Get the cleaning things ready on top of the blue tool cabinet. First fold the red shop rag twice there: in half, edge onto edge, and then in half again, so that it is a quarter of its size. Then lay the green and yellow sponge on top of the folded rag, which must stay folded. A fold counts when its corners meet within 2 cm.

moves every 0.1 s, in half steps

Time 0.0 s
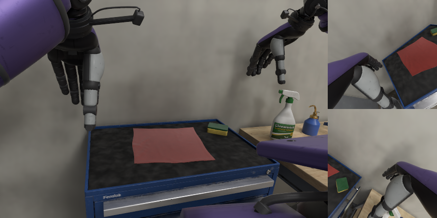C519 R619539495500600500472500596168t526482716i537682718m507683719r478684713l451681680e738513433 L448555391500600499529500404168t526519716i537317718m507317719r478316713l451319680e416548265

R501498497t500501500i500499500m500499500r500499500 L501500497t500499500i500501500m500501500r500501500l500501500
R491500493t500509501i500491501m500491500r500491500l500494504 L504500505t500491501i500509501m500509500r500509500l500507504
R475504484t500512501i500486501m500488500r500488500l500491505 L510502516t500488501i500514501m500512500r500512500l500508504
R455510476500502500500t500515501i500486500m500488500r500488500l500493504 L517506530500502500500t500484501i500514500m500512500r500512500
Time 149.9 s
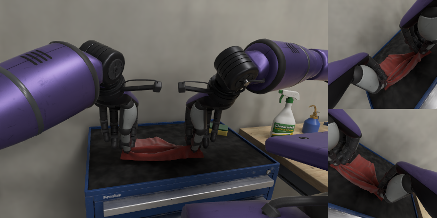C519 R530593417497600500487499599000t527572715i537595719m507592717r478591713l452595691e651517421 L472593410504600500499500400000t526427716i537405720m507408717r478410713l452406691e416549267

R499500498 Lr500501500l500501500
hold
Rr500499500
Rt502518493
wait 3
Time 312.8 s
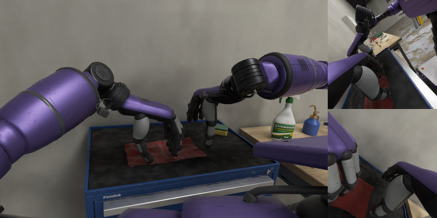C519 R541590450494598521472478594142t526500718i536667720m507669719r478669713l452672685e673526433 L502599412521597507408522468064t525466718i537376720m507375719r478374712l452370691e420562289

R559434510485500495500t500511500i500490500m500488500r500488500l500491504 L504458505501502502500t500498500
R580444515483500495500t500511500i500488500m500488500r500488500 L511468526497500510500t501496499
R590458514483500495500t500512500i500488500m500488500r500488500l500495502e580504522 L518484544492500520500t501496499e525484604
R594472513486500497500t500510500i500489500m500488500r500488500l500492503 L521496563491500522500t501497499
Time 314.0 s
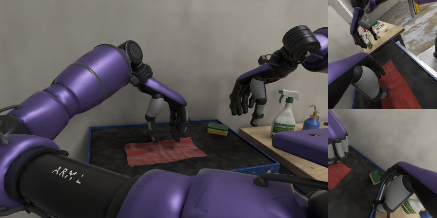C519 R588576456499600501471499596090t526524718i537640720m507642719r478641713l452645691e719522437 L506594434500600499406500467059t526461717i537375720m507375719r478374712l452370691e430555322

R506500498t500501500i500498500m500499500
Ri500501500m500499500
hold
R501498497t500497500
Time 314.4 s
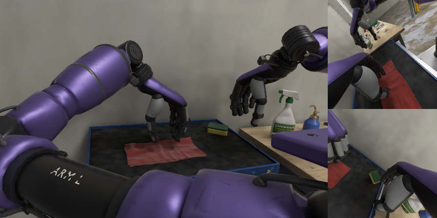C519 R588576456500600500471500596089t526524718i537640719m507640719r478641713l452645691e719521437 L506594434500600500406500467059t526461717i537375720m507375719r478374712l452370691e430555321

L501498497
L500510494
L499532485501502502500
L498542484e503516503
L498538490500502500500e508518510
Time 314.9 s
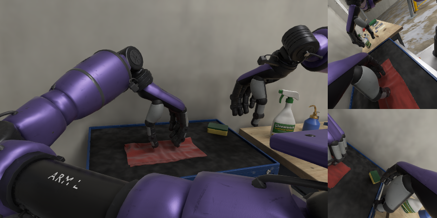C519 R588576456500600500471500596090t526524718i537640719m507640719r478641713l452645691e719521437 L506600432499600500405499468059t526461717i537375720m507375719r478374712l452370691e429557319

L501526496e510518516
L501520497
L501514497
hold
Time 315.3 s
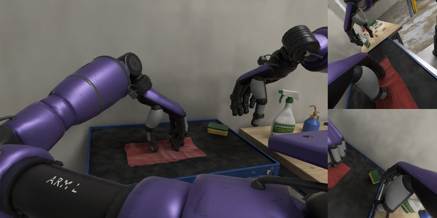C519 R588576456500600500471500596090t526524718i537640719m507640719r478641713l452645691e719521437 L506604432500600500405500469059t526461717i537376719m507375719r478374712l452370691e429558318

Li500499500
Li500498500
hold
Lt500496500i500503500m500504500r500504500l500504500
L501508497500500500500
Lm500504500r500504500l500504500
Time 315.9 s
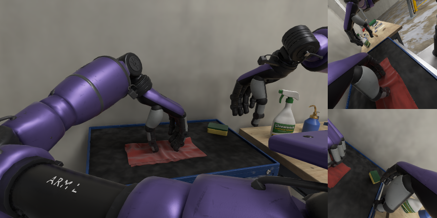C519 R588576456500600500471500596090t526524718i537640719m507640719r478641713l452645691e718521437 L506604432500600500405500468055t526459717i537377719m507378719r478377712l452373691e429558318

Lt500496500i500504500m500504500r500504500l500505500
L499508498m500504500r500504500
Li500503500m500504500r500504500l500505500
Lt500496500i500503500m500504500r500504500l500505500
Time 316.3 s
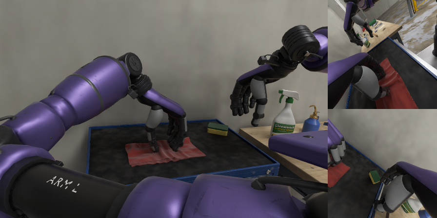C519 R588576456500600500471500596090t526524718i537640719m507640719r478641713l452645691e718521437 L506604432500600500405500468048t526457717i537381719m507383719r478383712l452379691e429558318

Li500503500m500504500r500504500l500505500
Lt500496500i500503500m500504500r500504500l500506500
Lt500496500i500503500m500504500r500504500l500506500
Lt500495500i500503500m500504500r500504500l500506500
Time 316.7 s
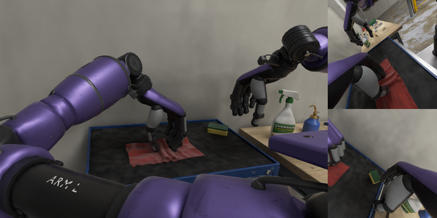C519 R588576456500600500471500596090t526524718i537640719m507640719r478641713l452645691e718521437 L505604432500600500405500468041t526453718i537385719m507388719r478388712l452387691e429558318

Lt500495500m500504500r500504500l500506500
Lt500495500i500503500m500504500r500504500l500506500
Lt500495500m500504500r500504500l500506500
Lt501495500i500503501m500504500r500504500l500506500
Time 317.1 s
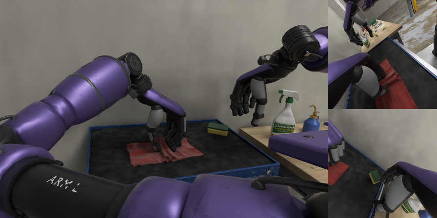C519 R588576456500600500471500596090t526524718i537640719m507640719r478641713l452645691e718521437 L505604432500600500405500468032t526449718i536388719m507393719r478393712l451394692e429558318

Lt501495500i500503501m500504500r500504500l500506500
Lt500495500i500503500m500505500r500504500l500506500
Lt500495500i500505500m500505500r500504500l500506500
Lt500495500i500505500m500505500r500504500l501506500
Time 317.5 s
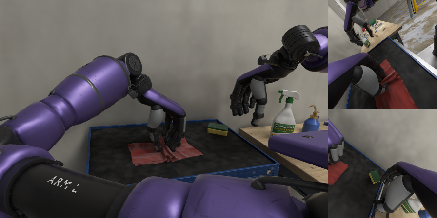C519 R588576456500600500471500596090t526524718i537640719m507640719r478641713l452645691e719521437 L506604432500600500405500468023t526444718i536391719m507398719r478397712l451401692e429558318

Lt500495500m500505500r500504500l501506499
Lt500495500i500505500m500505500r500504500l500505499
Lt500494500i500505500m500505500r500504500
Lt500494500i500505500m500505500r500504500
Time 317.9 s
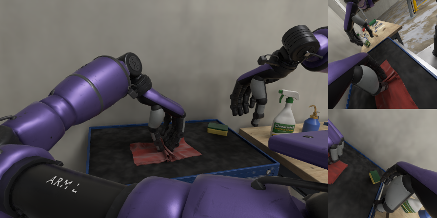C519 R588576456500600500471500596090t526524718i537640719m507640719r478641713l452645691e718521437 L506604432500600500405500468009t526438718i536399719m507405719r478403712l451408691e429558318

Lt500494500i500505500m500505500r500504500
Lt500494500i500505500m500505500r500504500
Lt500493500i500505500m500505500r500504500
Lt500498499i500505500m500505500r500504500
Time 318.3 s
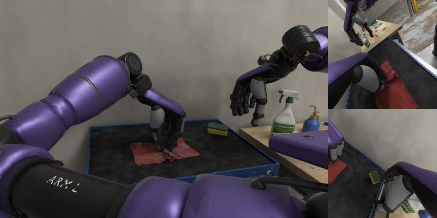C519 R588576456500600500471500596090t526524718i537640719m507640719r478641713l452645691e718521437 L505603432500600500405500468000t526433719i536404720m507410720r478408712l451408691e429558318

Li500506500r500504500
L501510497i500507499r500503500
Lt501491498i500503499m500502499
Lt502481495i500506497m500504498
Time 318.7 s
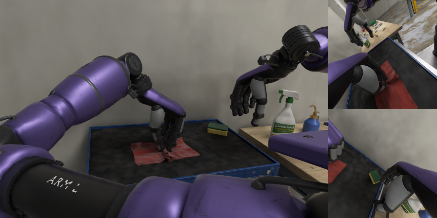C519 R588576456500600500471500596090t526524718i537640719m507640719r478641713l452645691e718521437 L506604432500600500405500468000t526436718i537407720m507412720r478411712l451408691e429558318

Lt503472491i499510495m501506496
L501502497t503471490i499513494
L501490497i499513495
L501476497
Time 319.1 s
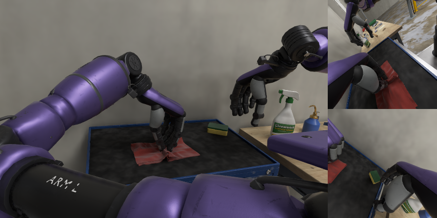C519 R588576456500600500471500596090t526524718i537640719m507640719r478641713l452645691e718521437 L505603432500600500405500468000t526431718i537405720m507411719r478412712l451408691e429558318

L501464497
L501462497
L501466497m500508496
L501474497
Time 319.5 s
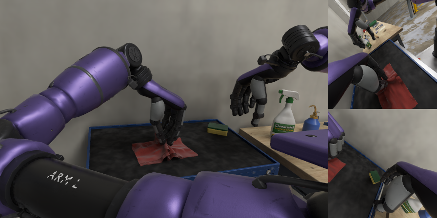C519 R588576456500600500471500596090t526524718i537640719m507640719r478641713l452645691e718521437 L505595432500600500405500468000t526430717i537405720m507411719r478412712l451408691e429556319

L501486497
hold
hold
hold
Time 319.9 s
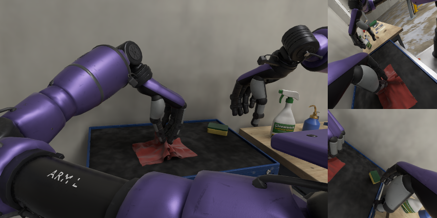C519 R588576456500600500471500596090t526524718i537640719m507640719r478641713l452645691e718521437 L505595432500600500405500468000t526430717i537405720m507411719r478412712l451408691e429555319

hold
L511458502e517486534
L522418507e522466547
L538398512
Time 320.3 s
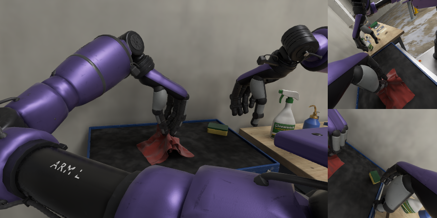C519 R588576456500600500471500596090t526524718i537640719m507640719r478641713l452645691e718521437 L508584433501600500405501468000t526430717i537405720m507411719r478412712l451408691e430551322

L552408513
L560418519
L563422522
L563430520e546468566
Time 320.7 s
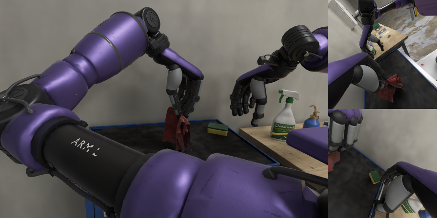C519 R588576456500600500471500596090t526524718i537640719m507640719r478641713l452645691e718521437 L521567437500600499405500469000t526430717i537405720m507411719r478412712l451408691e437543334

L557438515e542470557
L542450510e532476541
L525466504
L489496493
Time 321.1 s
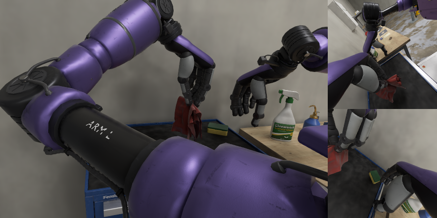C519 R588577456500600500471500596090t526524718i537640719m507640719r478641713l452645691e718521437 L528558439499600499405499469000t526430717i537405720m507411719r478412712l451408691e443536341

L453522481
L423542471
L409548467e464538449
L405550467
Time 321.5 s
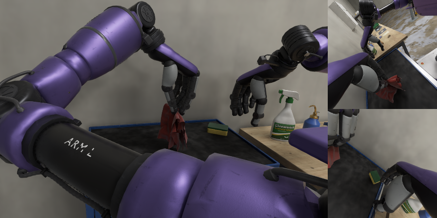C519 R588576456500600500471500596090t526524718i537640719m507640719r478641713l452645691e719521437 L512567434500600501405500468000t526430717i537405720m507411719r478412712l451408691e435541331

L403550463497500497500
L402554464500500489500
L402560465504500482500e472554434
L407572468506500475500e475558430
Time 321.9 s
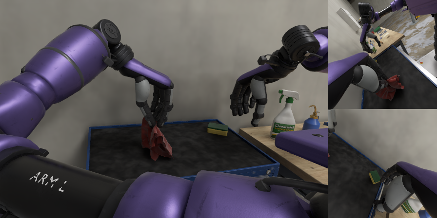C519 R588576456500600500471500596090t526524718i537640719m507640719r478641713l452645691e719521437 L492579428510599505406511469000t526430717i537405720m507411719r478412712l451408691e426550313

L414578470508500469500
L424582472507500468500
L432578476507500468500
L446566479505500468500
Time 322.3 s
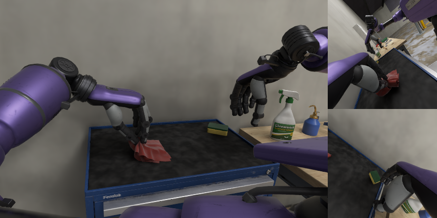C519 R588576456500600500471500596090t526524718i537640719m507640719r478641713l452645691e719522437 L478594423535593513412537472000t526429717i537405720m507411719r478412712l451408691e421563294

L457552482504500471500
L475530490503500484500
L492512496499500496500
hold
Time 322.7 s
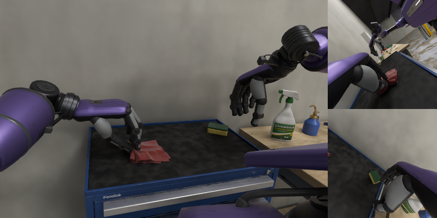C519 R588576456500600500471500596090t526524718i537640719m507640719r478641713l452645691e718521437 L474599422546587516417549473000t526429717i537405720m507411719r478412712l451408691e421570288

hold
hold
hold
L499498496
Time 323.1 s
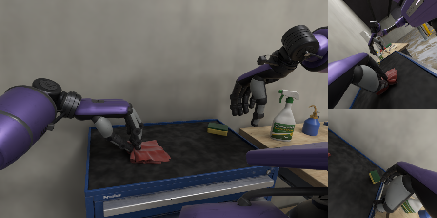C519 R588576456500600500471500596090t526524718i537640719m507640719r478641713l452645691e718521437 L475599422545588515416547472000t526429717i537405720m507411719r478412712l451408691e421569289

hold
hold
hold
hold
L511484500
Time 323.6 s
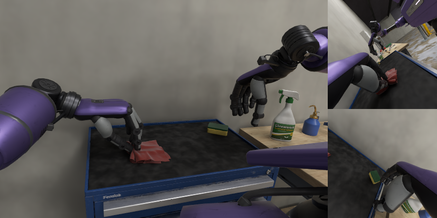C519 R588576456500600500471500596090t526524718i537640719m507640719r478641713l452645691e718521437 L474599422545588515416547472000t526429717i537405720m507411719r478412712l451408691e421569289

L525468506e508494540
L540448511
L548434514
L552434513
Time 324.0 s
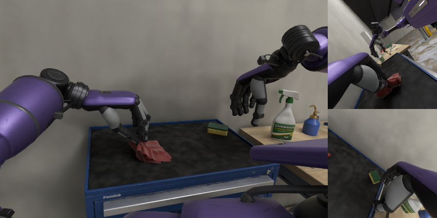C519 R588576456500600500471500596090t526524718i537640719m507640719r478641713l452645691e718521437 L482590424545588514416547472000t526429717i537405720m507411719r478412712l451408691e421566293

L547442513
L537458508
L523472504
L511488500
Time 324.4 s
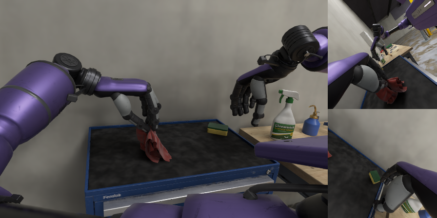C519 R588576456500600500471500596090t526524718i537640719m507640719r478641713l452645691e718521437 L490581426544589514416546472000t526429717i537405720m507411719r478412712l451408691e422564297

hold
hold
hold
hold
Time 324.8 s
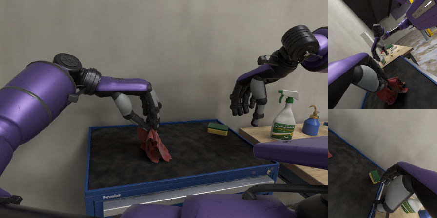C519 R588576456500600500471500596090t526524718i537640719m507640719r478641713l452645691e719521437 L490580427545588515416547472000t526429717i537405720m507411719r478412712l451408691e422565297

hold
hold
L502498499
hold
hold
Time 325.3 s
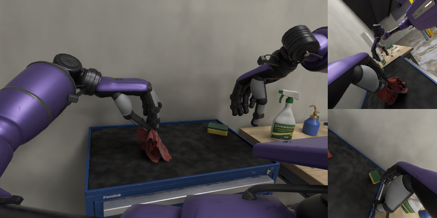C519 R588576456500600500471500596090t526524718i537640719m507640719r478641713l452645691e719521437 L490581427545588515416547472000t526429717i537405720m507411719r478412712l451408691e422565297

hold
L501488496
L501478497e507492531
L501472497
L501476497
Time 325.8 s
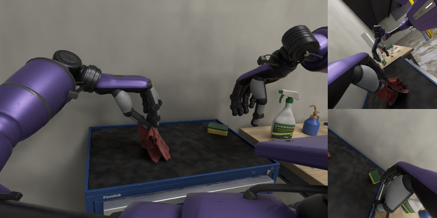C519 R588576456500600500471500596090t526524718i537640719m507640719r478641713l452645691e718521437 L490578427545588515416547472000t526429717i537405720m507411719r478412712l451408691e422563298

L501486497
hold
hold
hold
hold
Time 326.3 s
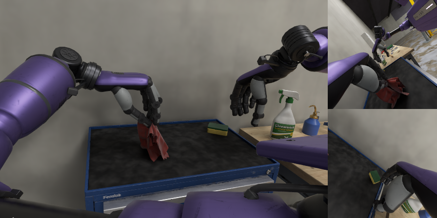C519 R588576456500600500471500596090t526524718i537640719m507640719r478641713l452645691e718521437 L490576427545588515416547472000t526429717i537405720m507411719r478412712l451408691e422562298

hold
hold
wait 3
L494488496496500508500
L489478493494500517500
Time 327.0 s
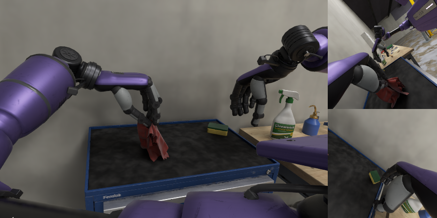C519 R588576456500600500471500596090t526524718i537640719m507640719r478641713l452645691e719521437 L490575427543589514415545472000t526429717i537405720m507411719r478412712l451408691e422562298

L487466494493500526500
L486462492492500531500
L485464493491500533500
L485470493491500533500
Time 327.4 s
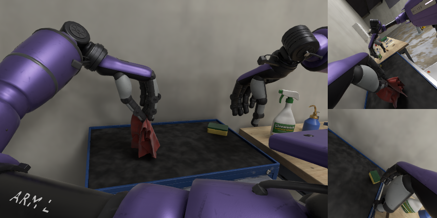C519 R588576456500600500471500596090t526524718i537640719m507640719r478641713l452645691e718521437 L485569425524597507408525469000t526429717i537405720m507411719r478412712l451408691e423552305

L487478494491500533500
L489482493491500533500e522456560
L492484495491500533500e524454559
L492486495491500533500
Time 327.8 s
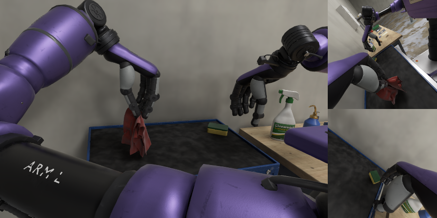C519 R588576456500600500471500596090t526524718i537640719m507640719r478641713l452645691e718521437 L480566424500600499405500468000t526429717i537405720m507411719r478412712l451408691e426542313

L492488495491500533500
L494492496491502533500
L494492496491502533500
L496494495491502533500
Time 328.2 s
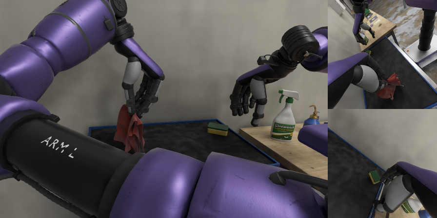C519 R588576456500600500471500596090t526524718i537640719m507640719r478641713l452645691e718521437 L477565423476597492408475469000t526429717i537405720m507411719r478412712l451408691e430535321

L499494496491500529500e530468553
L499496496493500526500e529464545
Re496512501 L499498498494502519500e524466536
L501496497497502514500
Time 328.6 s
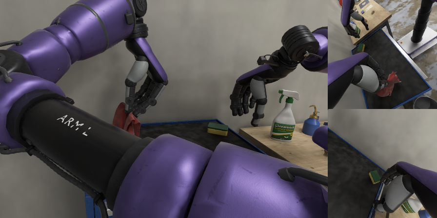C519 R588576456500600500471500596090t526524718i537640719m507640719r478641713l452645691e718521437 L475564422458590485415456472000t526429717i537405720m507411719r478412712l451408691e433526326

hold
hold
L499500496502500499500
hold
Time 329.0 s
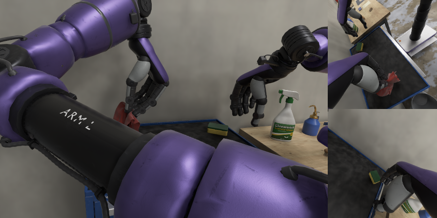C519 R588576456500600500471500596090t526524718i537640719m507640719r478641713l452645691e719521437 L475564422455588485416453472000t526429717i537405720m507411719r478412712l451408691e434525327

L501498497
hold
hold
hold
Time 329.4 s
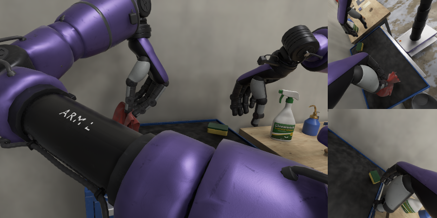C519 R588576456500600500471500596090t526524718i537640719m507640719r478641713l452645691e719521437 L474564422456588485416453472000t526429717i537405720m507411719r478412712l451408691e434525327

hold
hold
hold
hold
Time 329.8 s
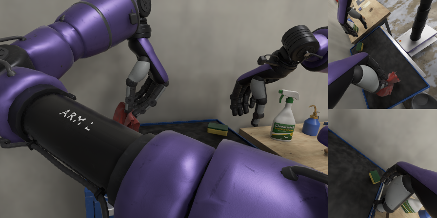C519 R588576456500600500471500596090t526524718i537640719m507640719r478641713l452645691e719521437 L474564422456588485416453472000t526429717i537405720m507411719r478412712l451408691e434525327

hold
hold
hold
hold
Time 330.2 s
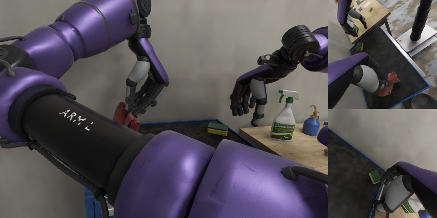C519 R588576456500600500471500596090t526524718i537640719m507640719r478641713l452645691e719521437 L474564422456588485416453472000t526429717i537405720m507411719r478412712l451408691e434525327

hold
hold
hold
hold
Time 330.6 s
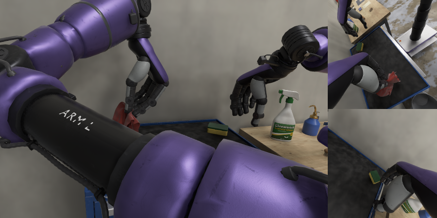C519 R588576456500600500471500596090t526524718i537640719m507640719r478641713l452645691e719521437 L474564422456588485416453472000t526429717i537405720m507411719r478412712l451408691e434525327

hold
L485494493500502500500e508494510
L465492485e501480497
L438490476500502500500e492480477
